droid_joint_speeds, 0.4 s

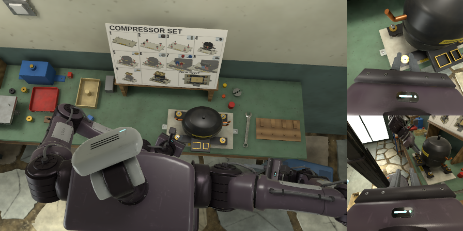R joints 21 110 -97 107 6 67 -157, 175 -368 190, 19 90 -40, 98 -21 0, 24. L joints 50 14 -118 103 11 -71 -93, 328 -103 58, 59 -28 -76, -43 -90 0, 21. Torso joints 882. Base. Camera -10 -103 1339, 32 2 -95, 5 -100 0

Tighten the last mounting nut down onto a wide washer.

[0.00, 0.00, 0.00, 0.00, 0.00, 0.00, 0.00, 0.78, -0.20, -0.27, 0.10, -0.24, 0.20, -0.55, 0.28, 0.81, 0.000, 0.000, 0.000, 0.000]
